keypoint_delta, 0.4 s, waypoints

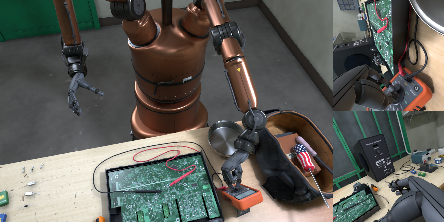R -261 715 573, 73 37 -58, -63 1 -78, 81, tips 13 -10 103, 18 89 104, 3 89 105, -11 90 102. L 218 826 320, 25 66 -71, 94 0 33, 0, tips 13 -32 104, 15 -47 105, 5 -38 53, -8 -36 47. Camera 895, 0 80 60, 100 0 0

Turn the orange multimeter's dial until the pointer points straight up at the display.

R500500500 L498499501504501503495501499t500504500i498495500m500501500r500501500
